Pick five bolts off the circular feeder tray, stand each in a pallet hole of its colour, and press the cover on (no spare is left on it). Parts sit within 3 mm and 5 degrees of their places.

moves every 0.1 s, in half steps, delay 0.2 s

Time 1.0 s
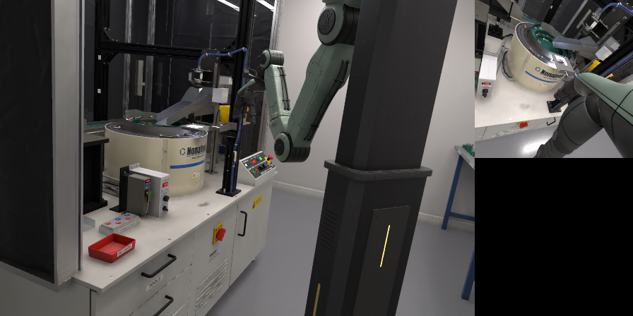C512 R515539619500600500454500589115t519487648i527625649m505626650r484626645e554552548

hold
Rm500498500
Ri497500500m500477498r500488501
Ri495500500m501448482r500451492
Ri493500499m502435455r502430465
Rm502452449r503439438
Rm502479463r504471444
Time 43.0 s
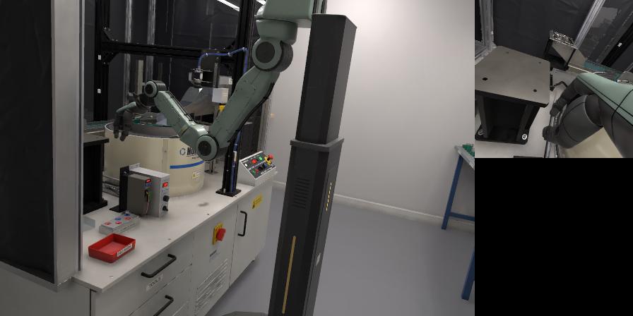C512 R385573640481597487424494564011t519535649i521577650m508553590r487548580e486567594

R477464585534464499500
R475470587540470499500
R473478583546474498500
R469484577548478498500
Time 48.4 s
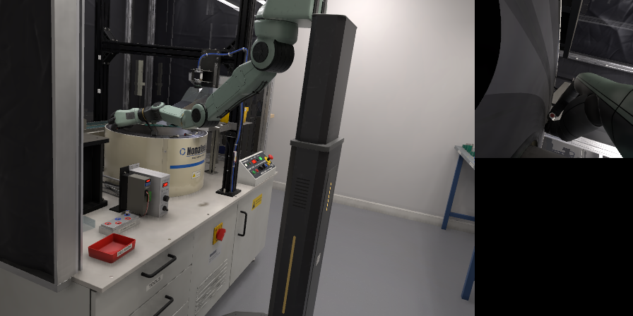C512 R360578706440544567424494435000t519544649i522567651m508553589r487548579e476542627

R500482500t501510497m500500496r500500496
R500472500t501506499i501493498m500500496
R500460500t500505499i500494499m500500496r500500497
R500452500t501506499m500500497r500501498
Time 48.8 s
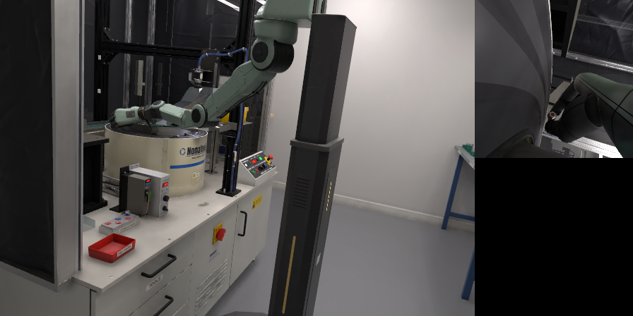C512 R360575706440544567424494435000t519545649i522567650m508553584r487548574e476542627

R500466500
Rr500502499
hold
hold
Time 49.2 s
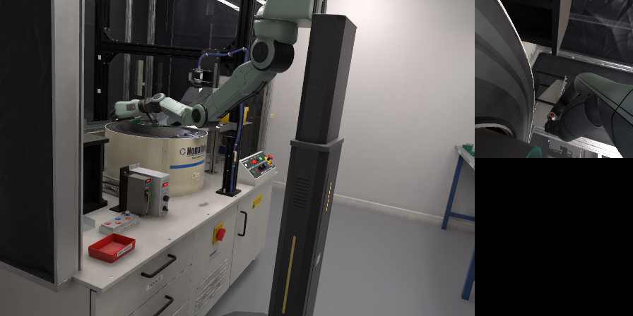C512 R360567706440544567424494435000t519545649i522567651m508553580r487549572e476543627

R502482490492504500500
R503466478484510499500
R509472464478516497500
R514486455474522499500
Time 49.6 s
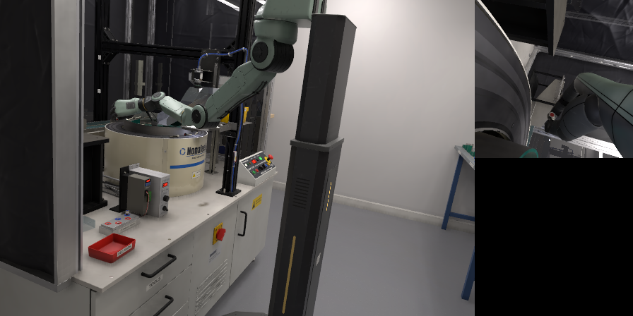C512 R360565704441547566423491437000t519545649i522567651m508553580r487550571e476543627

R516492453472526501500i501493497
R518494451470528501500t501508497i502492497m500500499r500500499
R522498447468530503500t501510497i502491497m500501498r500500498
R526500443468530505500i502490497m500501497r500501497
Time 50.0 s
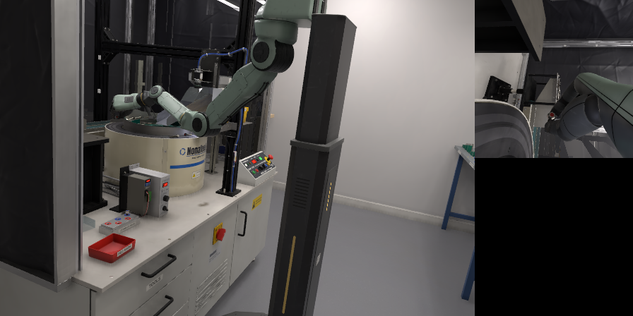C512 R364562694453561564413480455000t519545649i522567651m508553580r487550571e478550619

R528504437468530507500t501511496i502488496m500501497
R532506433466532507500i501488496
R535512423464534505500r500500499
R537518417464534505500m500500499
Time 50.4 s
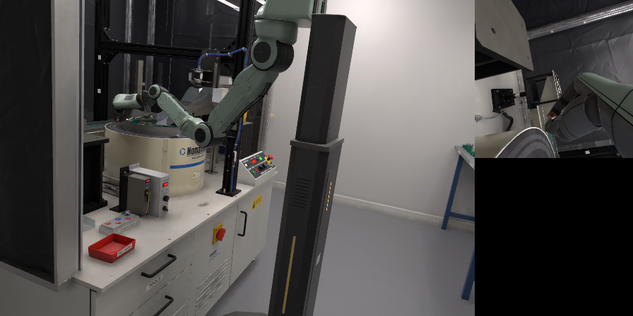C512 R371563681464574557407468483000t519546649i523567651m508554577r487551568e482559609

R539526413462534505500
R539530411462536503500
R535536409462538503500
R531538407462540503500
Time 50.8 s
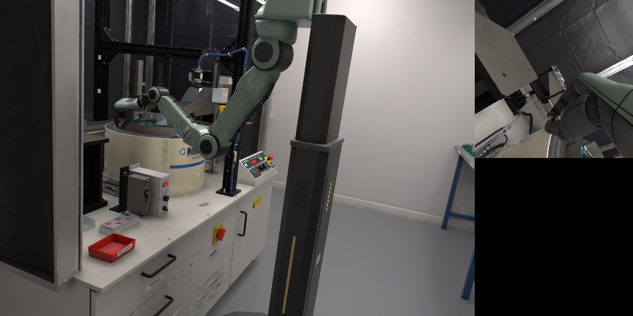C512 R380568661473587542409463517000t519546649i522567651m508554576r487551568e488567597

R527540409464542503500
R523540413464544503500
R521540417466544505500
R521542421470546507500
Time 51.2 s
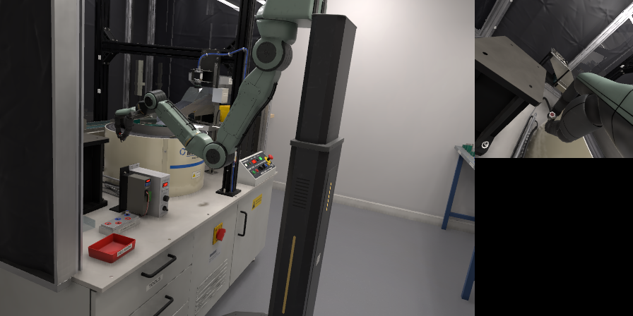C512 R387576640479595524422470554000t519545649i522566651m508554576r487551568e494572586

R521546423472546507500
R519546423472546507500
R521550425474548507500
R519554427476550507500
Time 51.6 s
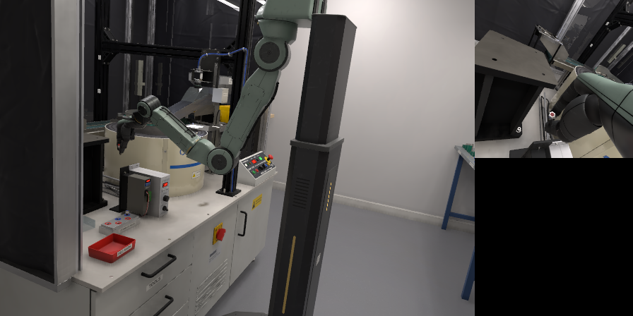C512 R392586622478597509449481584000t519545649i522567651m508554576r487551568e498575578

R515560427478550507500
R511562430480550505500
R507564430482552505500
R503564430486554505500
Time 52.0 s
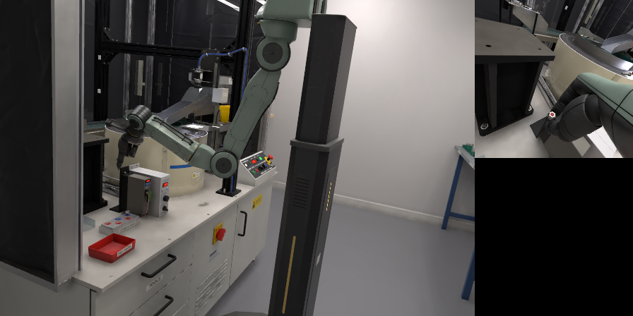C512 R396597606473596502486494599000t519545649i522567651m508554576r487551568e500576572

R497562428490554502500
R493558428492552502500
R494554432496552502500
R496552436502550502500
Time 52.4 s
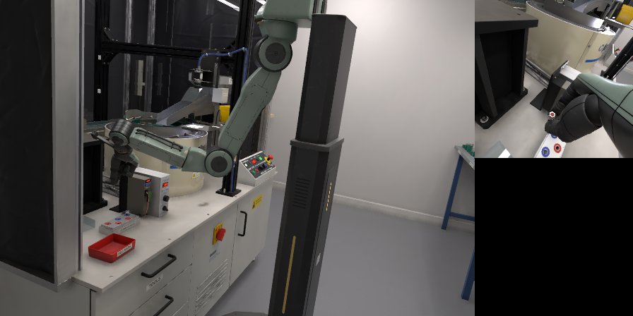C512 R396611591470595506528503596000t519545649i522567651m508554576r487551568e494574566

R500550444504542502500
R504550452506536502500
R505546466506528502500
R505542480502516500500
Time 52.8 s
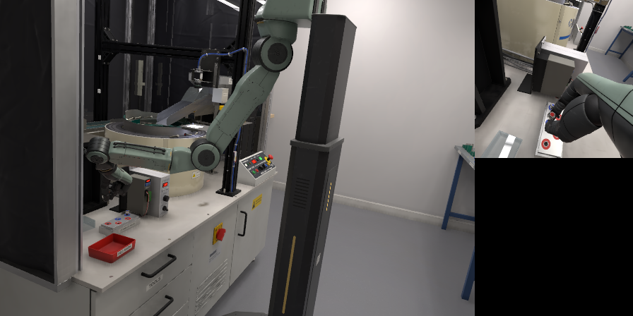C512 R396623578471594519560502580000t519546649i522567651m508554576r487551568e482568559

R504532492500506500500
R502514498
Rt501509498i502490497
Rt500506499i501493498
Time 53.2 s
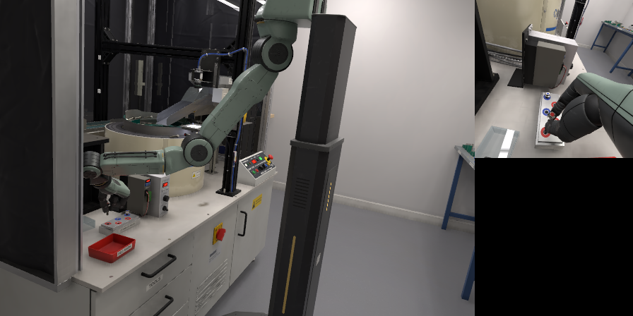C512 R397631574473593525568500573000t519546649i522567651m508554576r487551568e476563555

Rt500505499i501494498m500499502r500500502
Rm500499503
Rm500499504r500499503
R500500502
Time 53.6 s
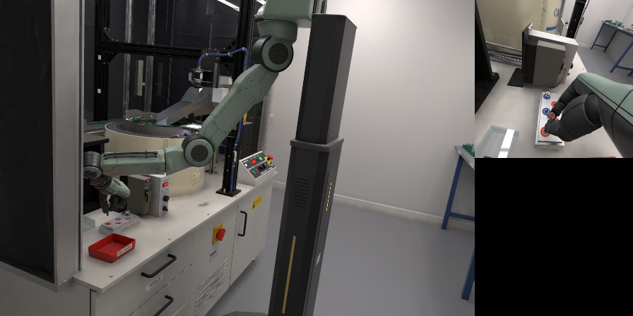C512 R397631574473593525568500573000t519545649i522567651m508553577r487551569e476563555

hold
hold
hold
R502520500498502500500
R502538502498506500500
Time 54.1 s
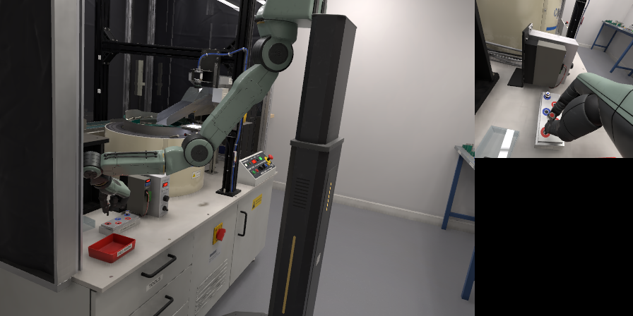C512 R397631574473593525568500573000t519545649i522567651m508553580r487550571e476563555

R502534502t501507498r500500501
R500522500t501508498i501493498r499500500
R500516500t501507498i501494498m500500499r500500499
R502512500t501506498
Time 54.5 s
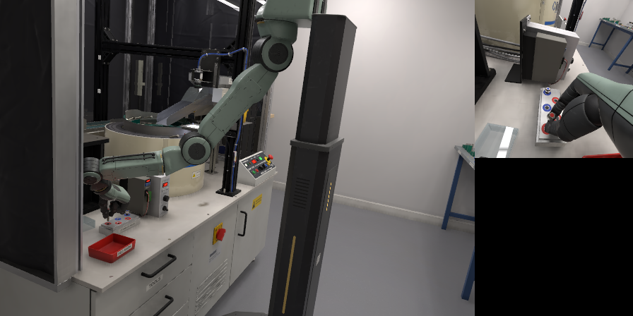C512 R397637575474593525570501572000t519545649i522567651m508553580r487550571e474562555

R502506500m499500500r500500501
Rm500500501r500500501
hold
R500500500
